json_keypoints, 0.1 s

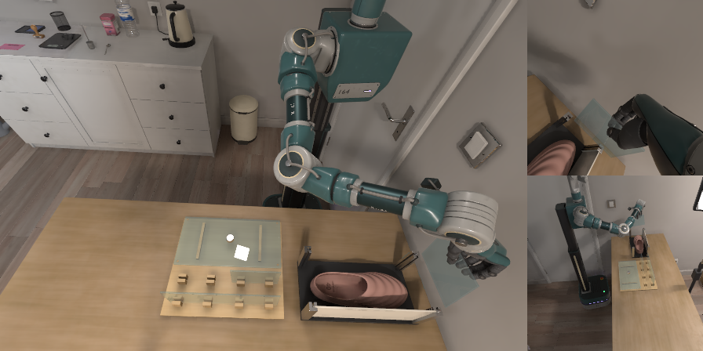R 601 107 276, 14 4 -99, 0 100 4, 0, tips 17 41 124, 21 55 125, 5 52 125, -13 49 121, -27 49 109. Base. Camera 738 -377 802, -62 13 -77, 14 99 5
{"arm": {"points": [584.5, 102.2, 395.0, 600.8, 97.1, 275.8, 600.8, 117.1, 276.6], "thumb": [17.0, 41.4, 123.6], "index": [20.7, 54.8, 125.5], "middle": [4.9, 51.9, 125.0], "ring": [-12.9, 49.4, 120.6], "little": [-27.4, 48.5, 108.7]}, "base": [0.0, 0.0, 0.000]}

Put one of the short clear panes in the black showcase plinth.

{"arm": {"points": [587.0, 119.0, 389.1, 604.0, 114.0, 270.0, 604.0, 134.0, 270.8], "thumb": [18.8, 76.4, 103.7], "index": [19.8, 32.6, 114.4], "middle": [4.8, 40.7, 118.6], "ring": [-12.4, 47.6, 119.2], "little": [-26.5, 48.7, 108.6]}}
